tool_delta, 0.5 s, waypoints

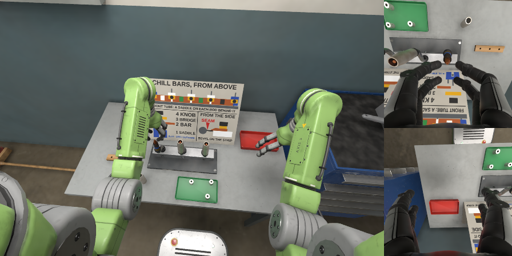R 325 592 307, 0 100 0, -100 0 9, 126, tips 18 -74 147, 18 74 147, -18 74 147, -18 -74 147. L -160 631 404, 0 100 0, -100 0 8, 26, tips 18 21 145, 18 -20 145, -18 -20 145, -18 20 145. Base. Head 5 55. Camera 1634, 0 82 57, 100 0 0

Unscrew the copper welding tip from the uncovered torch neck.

R500500500 L500500520500499499475t500491498i500512497m500512497r500487497 B500500500 E501500
